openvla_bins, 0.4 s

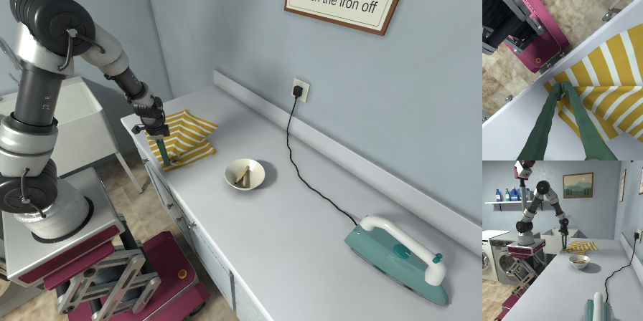R -316 -2 947, 0 70 72, -22 -70 68, 2. Camera 707, 0 -70 -71

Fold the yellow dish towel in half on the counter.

128 130 129 128 127 128 52
